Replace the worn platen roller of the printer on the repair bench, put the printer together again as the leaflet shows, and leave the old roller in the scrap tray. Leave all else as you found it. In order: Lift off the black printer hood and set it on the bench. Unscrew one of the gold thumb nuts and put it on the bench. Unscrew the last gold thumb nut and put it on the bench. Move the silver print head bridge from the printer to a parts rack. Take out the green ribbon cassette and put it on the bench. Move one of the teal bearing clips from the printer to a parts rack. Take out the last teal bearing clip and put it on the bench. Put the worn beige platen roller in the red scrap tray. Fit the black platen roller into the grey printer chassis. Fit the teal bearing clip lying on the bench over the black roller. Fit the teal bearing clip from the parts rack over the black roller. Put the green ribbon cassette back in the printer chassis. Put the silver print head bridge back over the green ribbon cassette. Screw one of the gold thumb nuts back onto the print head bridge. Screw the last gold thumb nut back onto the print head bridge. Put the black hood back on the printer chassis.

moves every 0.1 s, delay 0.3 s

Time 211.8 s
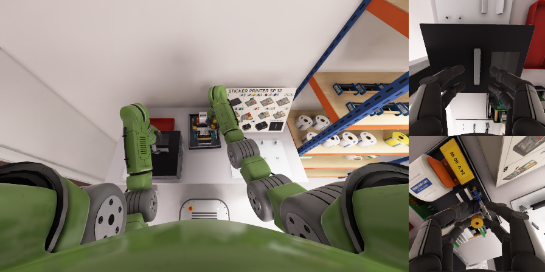C561 R514679370500600501593501464032t518476646i518524646m482518648r482483648e535618295 L436662325499600499499501600046t518531647i518469646m482469647r482531646e449620251 E500560

R498500499500480500500
R498500498500480500500
R498500498500480500500
R498500498500480500500
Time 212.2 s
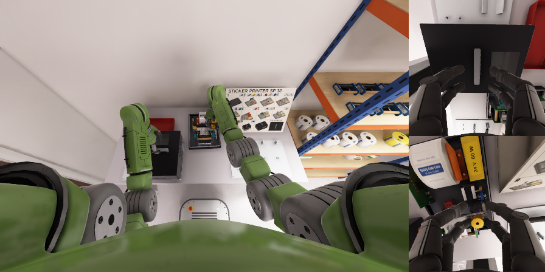C561 R513679370500600501600500493032t518476646i518524646m482519648r482483648e534617296 L436662325499600499499501600046t518531647i518469646m482469647r482531646e449620251 E500560

R498500498500480500500
R498500498501480500500
R498500497500480500500
R498500497500480500500
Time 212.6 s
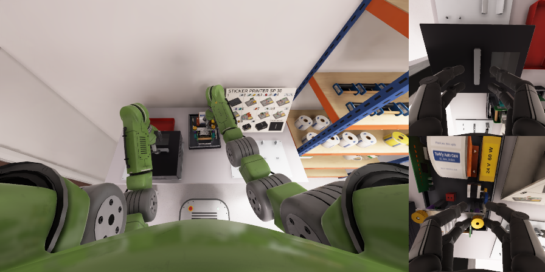C561 R512679370500600500598500521032t518476646i518524646m482519648r482483648e533616296 L436662325499600499499501600046t518531647i518469646m482469647r482531646e449620251 E500560

R498500497500480501500
R498500497500480501500
R498499497500480500500
R498499497500480500500
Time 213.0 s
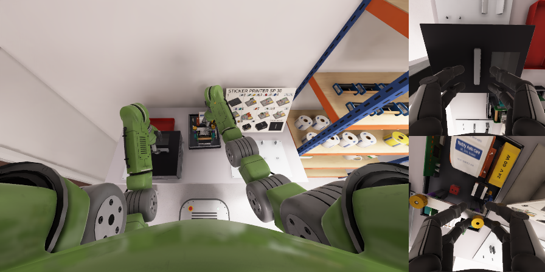C561 R510679369500600500587500549032t518476646i518524646m482519648r482483648e533615296 L436662325499600499499501600046t518531647i518469646m482469647r482531646e449620251 E500560

R499500497500484500500
hold
hold
hold
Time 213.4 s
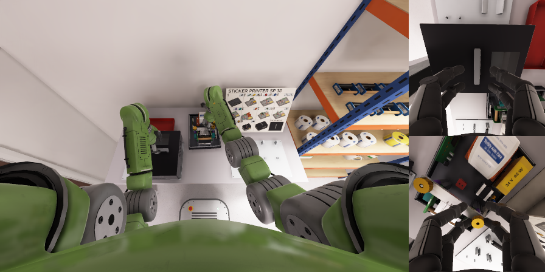C561 R509679369499600500570500571032t518476646i518524646m482519648r482484648e533615295 L436662325499600499499501600046t518531647i518469646m482469647r482531646e449620251 E500560

R501499499
R501498499
R500498499
R500497499
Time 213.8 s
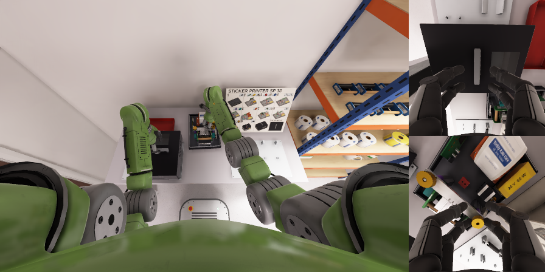C561 R509679368499600500565500576032t518476646i518524646m482519648r482484648e532614295 L436662325499600499499501600046t518531647i518469646m482469647r482531646e449620251 E500560

hold
hold
hold
R500496498
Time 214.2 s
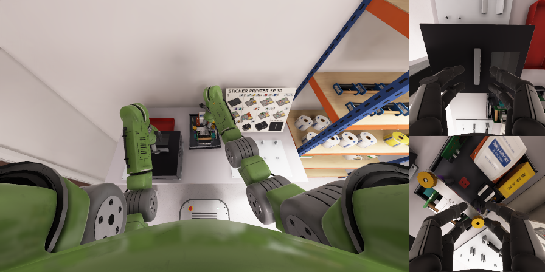C561 R509678368499600500565500576032t518476646i518524646m482520648r482484648e532614295 L436662325499600499499501600046t518531647i518469646m482469647r482531646e449620251 E500560

R500493498
R500491499
R501491500
R501491499
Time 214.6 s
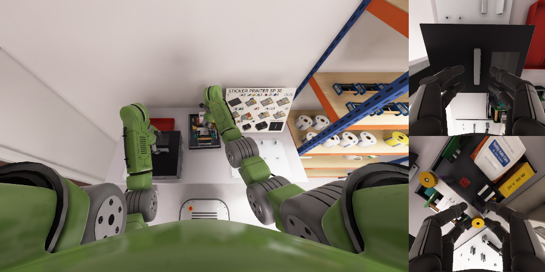C561 R509677368499600500565500576032t518476646i518524646m482520648r482484648e532614295 L436662325499600499499501600046t518531647i518469646m482469647r482531646e449620251 E500560

R501491499
hold
hold
R501499499
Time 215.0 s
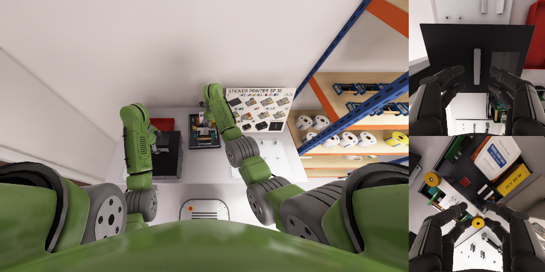C561 R509674368499600500565500576032t518476646i518524646m482520649r482484648e533613295 L436662325499600499499501600046t518531647i518469646m482469647r482531646e449620251 E500560

hold
R501499498500501500500
R504499494500507500500
R508499490500514500500
R511499488500518500500
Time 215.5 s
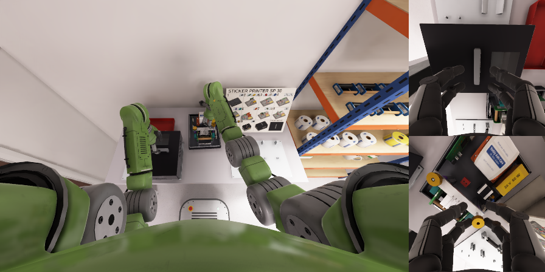C561 R509673368499600500565500576032t518476646i518524646m482520649r482484648e532613295 L436662325499600499499501600046t518531647i518469646m482469647r482531646e449620251 E500560

R511498488500519500500
R511498487500519500500
R511498488500519500500
R510499488500519500500
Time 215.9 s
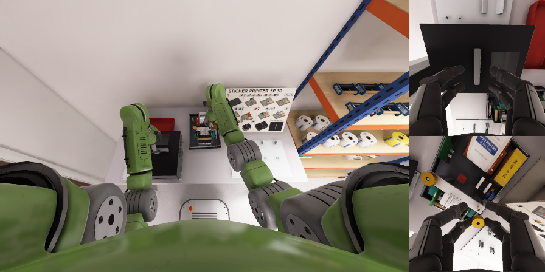C561 R512673365499600500579500562032t518476646i518524646m482520649r482484648e534615292 L436662325499600499499501600046t518531647i518469646m482469647r482531646e449620251 E500560

R510499488500518500500
R510499487500518500500
R510498488500519500500
R510499488500519500500
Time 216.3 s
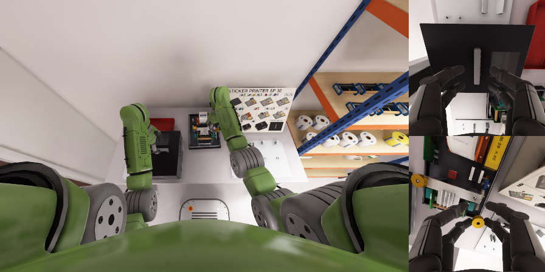C561 R516673360499600501592501538032t518476646i518524646m482520649r482484648e537618287 L436662325499600499499501600046t518531647i518469646m482469647r482531646e449620251 E500560

R509499488500518500500
R508501488499518500500
R508503487499519500500
R508505487500519500500
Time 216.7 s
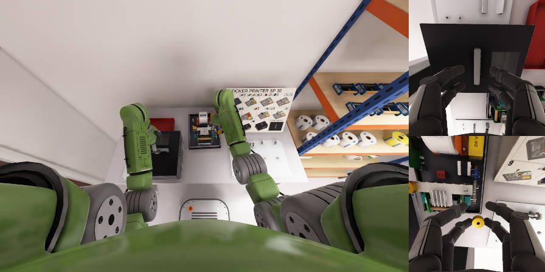C561 R520672356499600502599501513032t518476646i518524646m482520649r482484648e539621282 L436662325499600499499501600046t518531647i518469646m482469647r482531646e449620251 E500560

R507506487500519500500
R506506486500518500500
R505506486499518500500
R505506487499518500500
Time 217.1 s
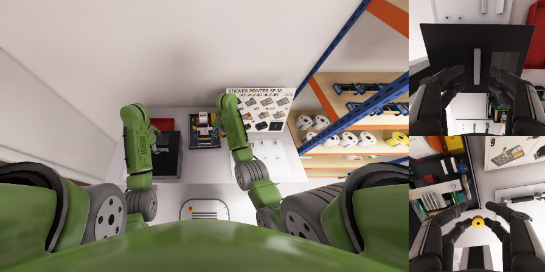C561 R523674351499600502599501486032t518476646i518524646m482520649r482484648e541624277 L436662325499600499499501600046t518531647i518469646m482469647r482531646e449620251 E500560

R505506487500519500500
R506506487500519500500
R507506487500518500500
R507506486500518500500
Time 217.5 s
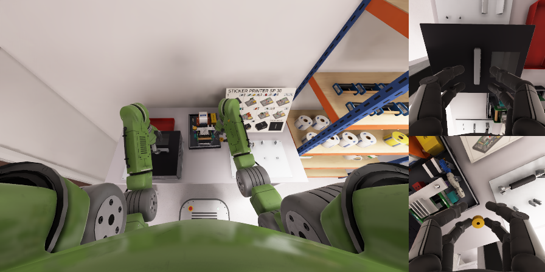C561 R525677346499600501592501460032t518476646i518524646m482520649r482484648e542627273 L436662325499600499499501600046t518531647i518469646m482469647r482531646e449620251 E500560

R506506486500519500500
R506506487500519500500
R506506488499518500500
R506506487499518500500
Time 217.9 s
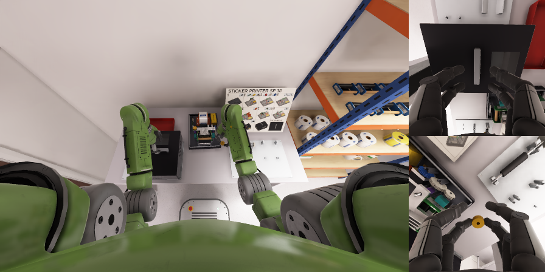C561 R528679341500600502578501437032t518476646i518524646m482520649r482484648e544630267 L436662325499600499499501600046t518531647i518469646m482469647r482531646e449620251 E500560

R506506487500519500500
R505508487500519500500
R505510488500519500500
R503514490500518500500
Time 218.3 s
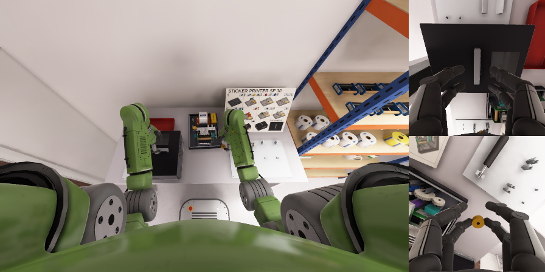C561 R530682336500600501558501419032t518476646i518524646m482520649r482484648e545633262 L436662325499600499499501600046t518531647i518469646m482469647r482531646e449620251 E500560

R502519492500518500500
R501521494500518500500
R501523493500519500500
R502523492500519500500
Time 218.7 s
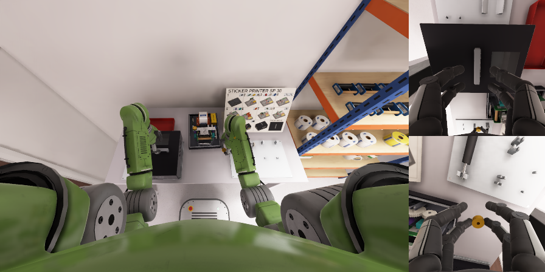C561 R532687332500600501535501406032t518476646i518524646m482520649r482484648e547635258 L436662325499600499499501600046t518531647i518469646m482469647r482531646e449620252 E500560

R502520493500517500500
R502512495500511500500
hold
R500500499
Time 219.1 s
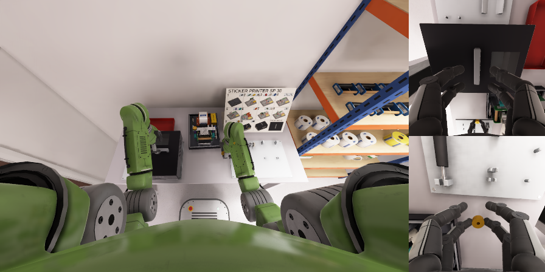C561 R533697329501600501509500400032t518476646i518524646m482520649r482484648e547639254 L436662325499600499499501600046t518531647i518469646m482469647r482531646e449620251 E500560

R500499500501500500500
hold
hold
R500500499
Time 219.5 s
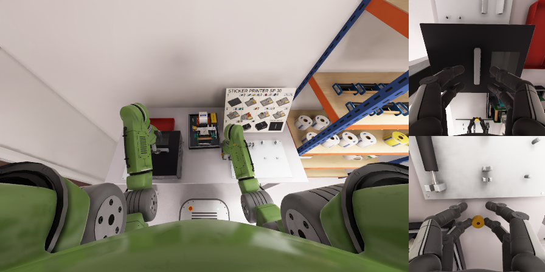C561 R533699329501600501502501400032t518476646i518524646m482520649r482484648e547640253 L436662325499600499499501600046t518531647i518469646m482469647r482531646e449620252 E500560

R499501499
R497502499
R497502498
R497502498
R497502499
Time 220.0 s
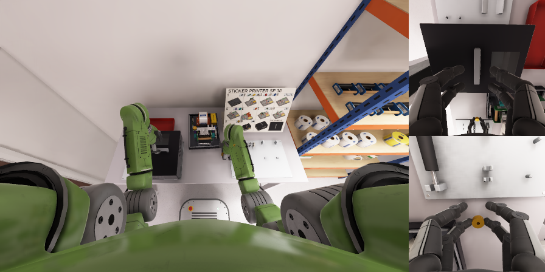C561 R533699329501600501502501400032t518476646i518524646m482520649r482484648e547640253 L436662325499600499499501600046t518531647i518469646m482469647r482531646e449620251 E500560

R497502499
R497502499
R498502499
R499502499
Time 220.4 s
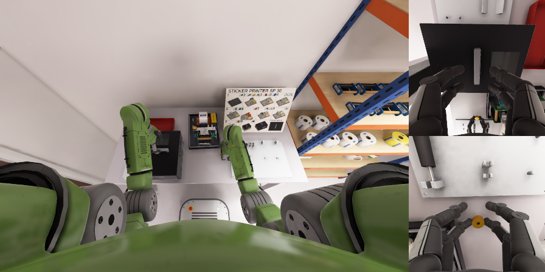C561 R531700329501600501502501400032t518476646i518524646m482520649r482484648e547640253 L436662325499600499499501600046t518531647i518469646m482469647r482531646e449620251 E500560

R500503499
R500504499
R501504499
R501503498
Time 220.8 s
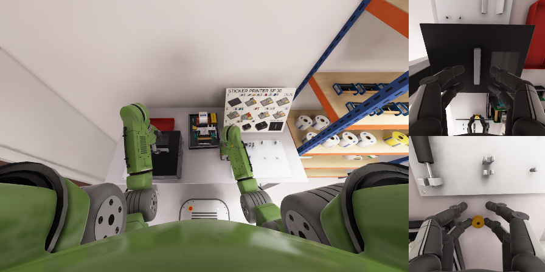C561 R530701329501600501502501400032t518476646i518524646m482520649r482484648e547640253 L436662325499600499499501600046t518531647i518469646m482469647r482531646e449620251 E500560

R501503498
R500504499
R500499499
R500497499m500493499r500509497
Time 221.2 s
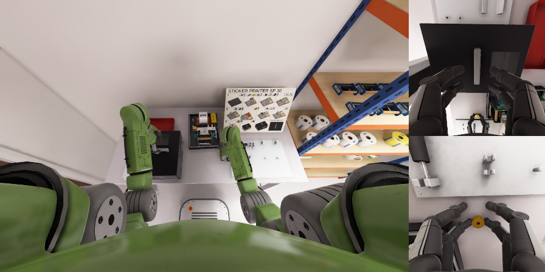C561 R530703329501600501502501400032t518476646i518524646m482520649r482484648e547640253 L436662325499600499499501600046t518531647i518469646m482469647r482531646e449620251 E500560

R500498500r500508497
Rr500507498
Rr500506498
Rr500505498
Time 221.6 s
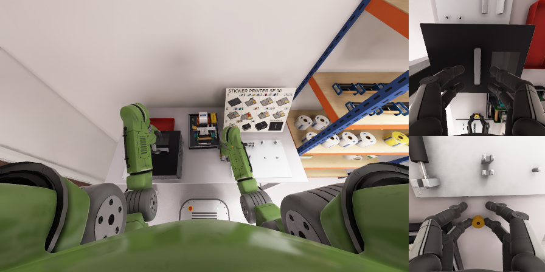C560 R530703329501600501502501400032t518476646i518524646m482520649r482484648e547640253 L436662325499600499499501600046t518531647i518469646m482469647r482531646e449620252 E500560

R500498498m500505500r500492500
R500498499m500508500r500494499
Rm500508500r500494499
Rm500504499r500493499
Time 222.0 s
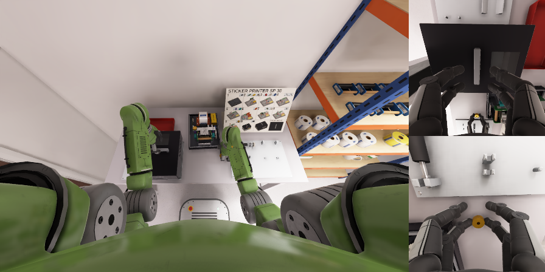C561 R530703329501600501502501400032t518476646i518524646m482520649r482484648e547640253 L436662325499600499499501600046t518531647i518469646m482469647r482531646e449620251 E500560

Rm500500499r500495500
Rm500498498r500497500
hold
hold
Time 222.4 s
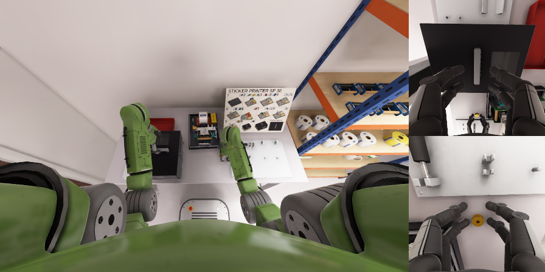C561 R530703329501600501502501400032t518476646i518524646m482528649r482477647e547640253 L436662325499600499499501600046t518531647i518469646m482469647r482531646e449620252 E500560

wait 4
R500500499
R500501499
hold
hold
R500497500t500499500i500501500r500501500
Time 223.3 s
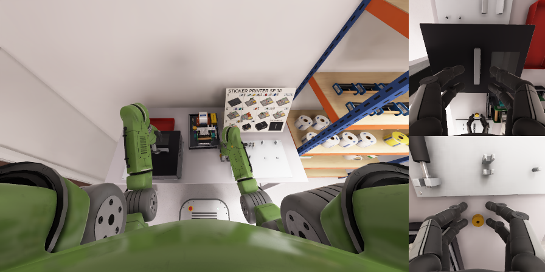C561 R530703329501600501502501400032t518476646i518524646m482526647r482474647e547640253 L436662325499600499499501600046t518531647i518469646m482469647r482531646e449620251 E500560

R498485500
R496472502500501500500
R489467504500502500500i500501500
R482469506499503500500
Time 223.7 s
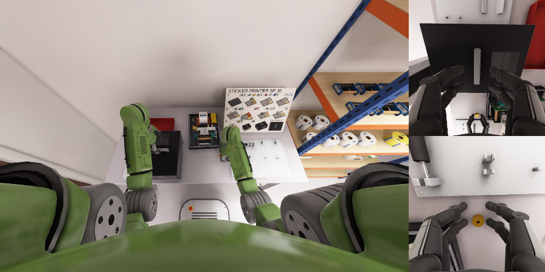C561 R530702329501600501502501400033t518475646i518524646m482526647r482474647e547640253 L436662325499600499499501600046t518531647i518469646m482469647r482531646e449620251 E500560

R477470507499503500500
R477471508500503500500
R478471508500503500500
R478471507500503500500
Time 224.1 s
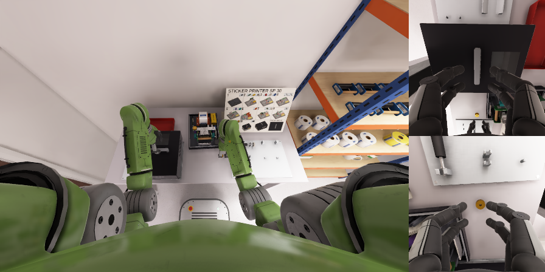C560 R525689331501600501499501400034t518475646i518525646m482526647r482475647e546638256 L436662325499600499499501600046t518531647i518469646m482469647r482531646e449620252 E500560

R477474508499503500500
R476478511499504500500
R474485516500505500500
R472492520500506500500
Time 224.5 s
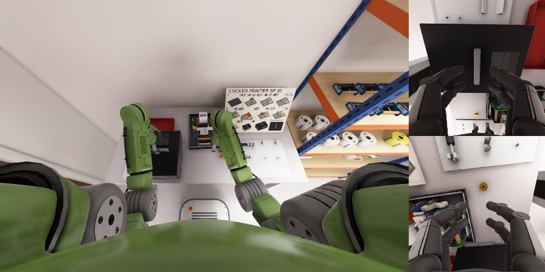C561 R515678334501600501494501400034t518475646i518525646m482526647r482475647e542634263 L436662325499600499499501600046t518531647i518469646m482469647r482531646e449620251 E500560

R472496523500506500500
R472497523500506501500
R472496523501505501500
R472496522501506501500
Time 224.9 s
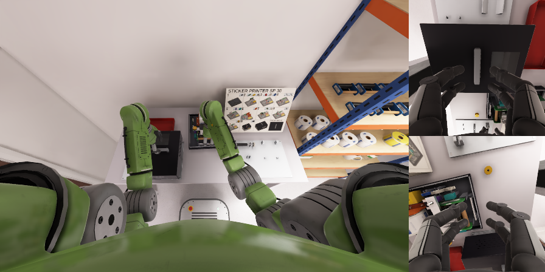C561 R504673341502600500487500401034t518475646i518525646m482526647r482475647e536630272 L436662325499600499499501600046t518531647i518469646m482469647r482531646e449620251 E500560

R472495522501506501500
R473495522501506501500
R475498523501505501500
R477503523501504500500
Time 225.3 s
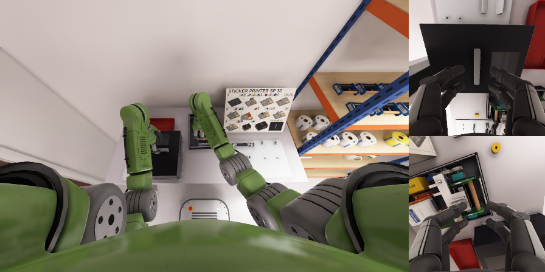C561 R492671351502600500479500402034t518475646i518525646m482526647r482475647e529625283 L436662325499600499499501600046t518531647i518469646m482469647r482531646e449620251 E500560

R482511523501503500500
R488517521
R495514513
hold
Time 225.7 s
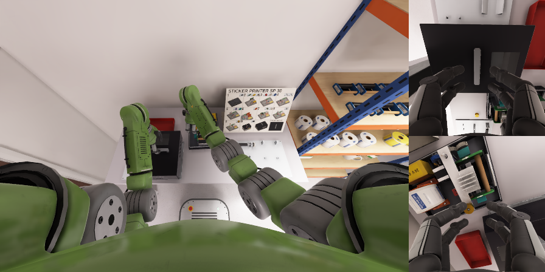C561 R482672361502600500472500404034t518475646i518525646m482526647r482475647e521618293 L436662325499600499499501600046t518531647i518469646m482469647r482531646e449620251 E500560

hold
hold
hold
hold
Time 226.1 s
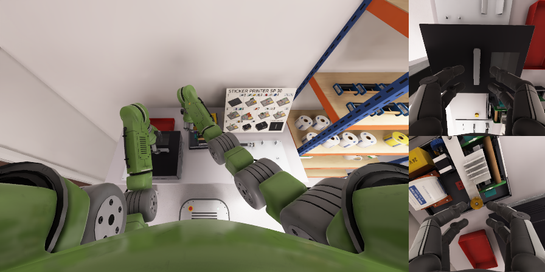C561 R479676365502600500472500404034t518475646i518525646m482526647r482475647e518614298 L436662325499600499499501600046t518531647i518469646m482469647r482531646e449620251 E500560

R501500500
R501500500
hold
R502499499
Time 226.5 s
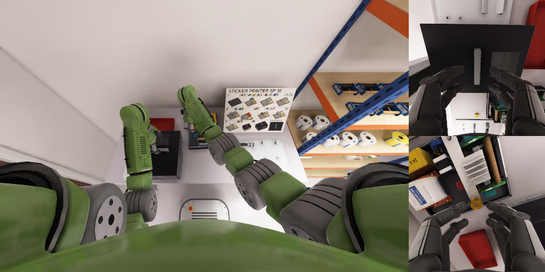C561 R479676365502600500472501404034t518475646i518525646m482526647r482475647e518614298 L436662325499600499499501600046t518531647i518469646m482469647r482531646e449620251 E500560

hold
hold
R501501498
R501503498
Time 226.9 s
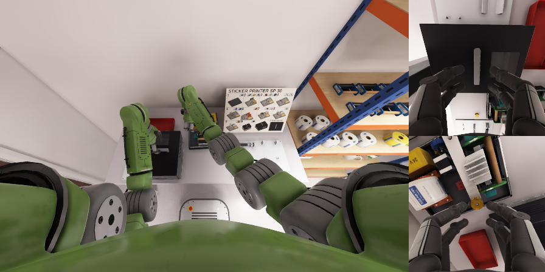C561 R479676366502600500472501404034t518475646i518525646m482526647r482475647e518614298 L436662325499600499499501600046t518531647i518469646m482469647r482531646e449620251 E500560

R501504498
R501503499
R501502498500500501500
R501502498
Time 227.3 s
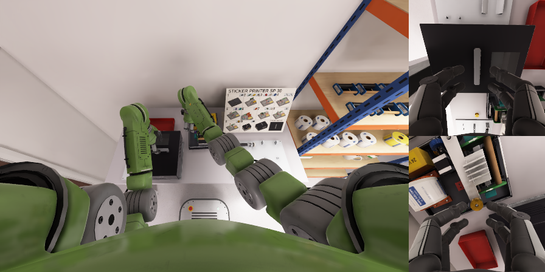C561 R479677365502600500472501404034t518475646i518525646m482526647r482475647e518615298 L436662325499600499499501600046t518531647i518469646m482469647r482531646e449620251 E500560

R502503498
R501503498
R501503498
R501503499
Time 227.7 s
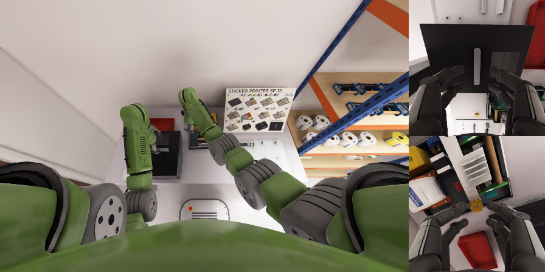C561 R479679365501600500472500404034t518475646i518525646m482526647r482475647e518615298 L436662325499600499499501600046t518531647i518469646m482469647r482531646e449620251 E500560

hold
hold
hold
hold
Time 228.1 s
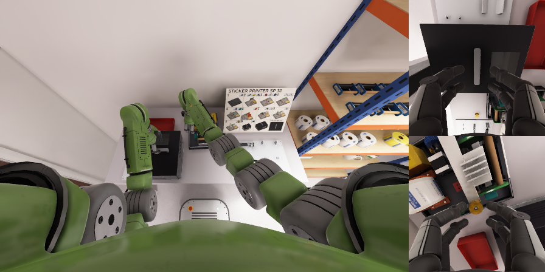C561 R480680365501600500472500404034t518475646i518525646m482526647r482475647e518615298 L436662325499600499499501600046t518531647i518469646m482469647r482531646e449620251 E500560

hold
R501499498
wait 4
R501500499
hold
hold
hold
Rt500504500i500495500m500495500r500506500
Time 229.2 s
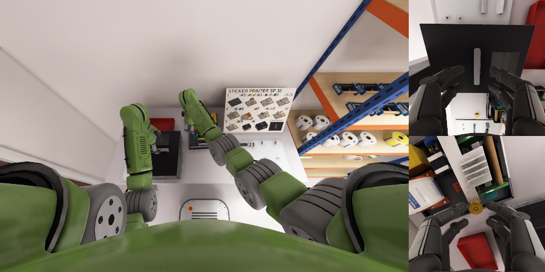C561 R480680365501600500472500404034t518475646i518525646m482526647r482475647e518616298 L436662325499600499499501600046t518531647i518469646m482469647r482531646e449620251 E500560

R501499499
Rt500504500i500495500m500495500r500506500
Rt500504500i500495500m500494500r500506500
Rt500504500i500495500m500495500r500506500
Rt500499500i500495500m500494500r500506500
